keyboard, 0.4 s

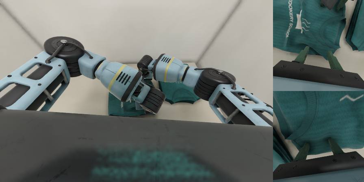R 47 549 412, 0 99 10, -100 0 -7, 64. L 49 480 206, -3 95 33, 100 1 7, 62. Base. Camera 1375, 0 85 53, 100 0 0

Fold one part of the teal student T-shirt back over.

L> d19 f2 w2 i1
